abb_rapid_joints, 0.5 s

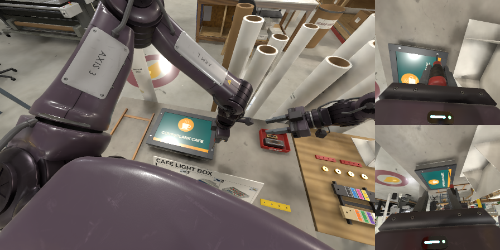R joints 82 58 -86 87 -66 37 31, 517 -187 1175, -6 71 -71, -100 -8 1, 47. L joints 116 4 -128 103 -50 17 -71, 423 -1 1104, 0 0 -100, -98 -22 0, 30. Torso joints 934. Base. Head 23 57. Camera 122 24 1631, 49 21 -84, 39 -92 0
T_ROB_R: MoveAbsJ [82.3,58.1,-86.4,87.1,-65.8,36.5,30.7], vmax, fine, tool0;
T_ROB_R: g_MoveTo 46.6;
T_ROB_L: MoveAbsJ [115.7,3.8,-127.7,103.0,-50.0,17.2,-70.7], vmax, fine, tool0;
T_ROB_L: g_MoveTo 30.1;
Set_torso [934.1];
Set_base [0.0,0.0,0.0];
Set_head [22.9,57.3];

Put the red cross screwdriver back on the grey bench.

T_ROB_L: MoveAbsJ [111.8,12.7,-122.8,104.7,-53.0,13.6,-45.1], vmax, fine, tool0;
T_ROB_L: g_MoveTo 0.5;
Set_base [0.1,0.1,0.0];
